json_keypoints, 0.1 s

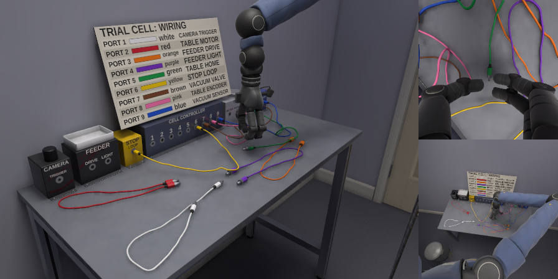R 575 -453 56, 0 -1 -100, -64 77 -1, 15, tips 0 -20 159, 15 18 160, -15 18 160. Camera 329 552 505, 33 -85 -41, -93 -36 0
{"arm": {"points": [575.5, -451.3, 175.9, 586.9, -466.3, 56.1, 564.0, -439.1, 55.8], "thumb": [0.0, -19.6, 158.6], "index": [15.2, 18.4, 160.0], "middle": [-15.2, 18.3, 159.8]}}

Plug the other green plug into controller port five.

{"arm": {"points": [576.7, -448.6, 174.1, 588.5, -463.5, 54.2, 565.2, -435.8, 53.9], "thumb": [0.0, -19.5, 158.6], "index": [15.2, 18.6, 159.7], "middle": [-15.2, 18.6, 160.0]}}
